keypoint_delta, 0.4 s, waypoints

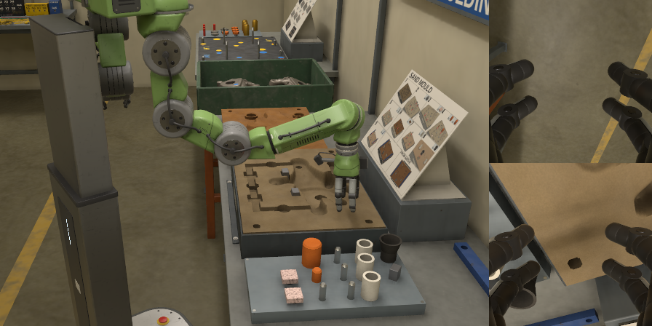R 289 744 1302, 9 100 -1, 28 -1 96, 60, tips 19 -38 147, 18 38 146, -18 38 147, -18 -38 146. L -508 695 1978, 0 100 0, -97 0 -26, 63, tips 18 39 147, 18 -39 147, -18 -39 147, -18 39 147. Base. Camera 891, 0 43 90, 100 0 0

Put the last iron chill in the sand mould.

R481506379464500503492502502t500500500i500500500m500499500r500500500 L500500501t500499500i500500500m500500500r500500500 B501498500
